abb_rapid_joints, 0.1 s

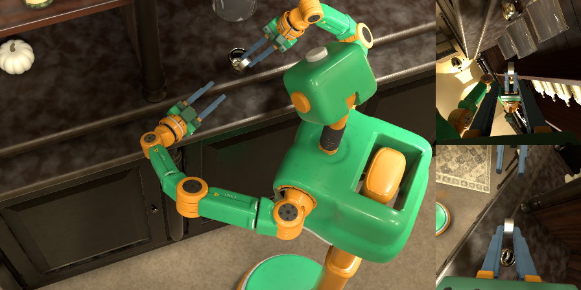R joints 14 72 29 129 -81 96 -39, 342 -238 231, 52 35 -78, 85 -29 44, 16. L joints 88 15 -111 56 14 67 49, 382 -108 222, -30 -95 -7, 88 -30 37, 34. Torso joints 933. Camera -11 789 1744, 18 -44 -88, -91 -42 2
T_ROB_R: MoveAbsJ [13.9,71.7,29.0,129.0,-81.0,96.4,-38.6], vmax, fine, tool0;
T_ROB_R: g_MoveTo 16.2;
T_ROB_L: MoveAbsJ [87.8,14.7,-110.8,56.3,14.1,67.0,49.1], vmax, fine, tool0;
T_ROB_L: g_MoveTo 34.2;
Set_torso [933.4];

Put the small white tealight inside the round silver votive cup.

T_ROB_R: MoveAbsJ [7.0,68.3,31.1,129.4,-93.8,100.7,-46.1], vmax, fine, tool0;
T_ROB_R: g_MoveTo 11.4;
T_ROB_L: MoveAbsJ [87.7,16.1,-110.9,53.1,13.5,71.7,49.8], vmax, fine, tool0;
